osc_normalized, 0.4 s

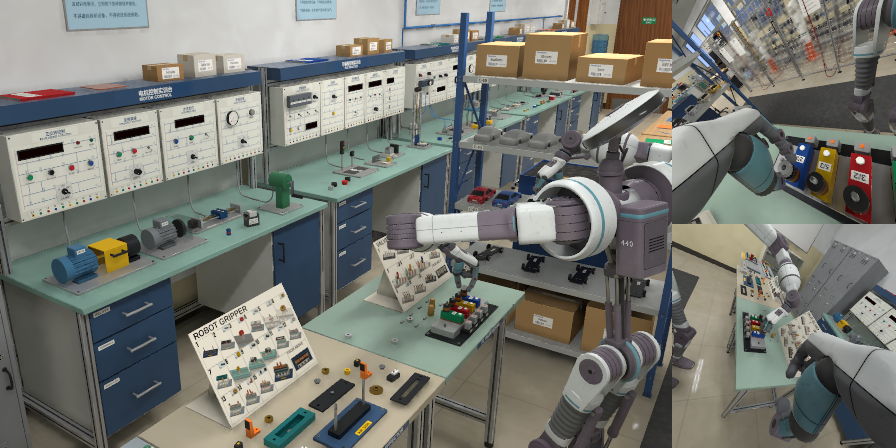R 597 -401 384, 0 0 -100, 17 99 0, 22, tips 24 29 133, 25 88 135, 9 54 92. L 554 68 110, 0 0 -100, 36 93 0, 0, tips 6 -43 152, 39 -69 155, 9 -55 88. Base. Camera -1104 1653 1169, 81 -49 -34, -52 -86 0

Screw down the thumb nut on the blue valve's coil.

[0.000, 0.000, 0.000, 0.000, 0.000, 0.000, 0.63, 0.000, 0.000, 0.000, 0.000, 0.000, 0.000, 0.000, 0.000, 0.000, 0.000, 0.000, 0.000, 0.000, 0.000, 0.000, 0.76, 0.079, 0.065, 0.000, -0.072, -0.063, 0.000, 0.000, 0.000, 0.000, 0.000, 0.000, 0.000]
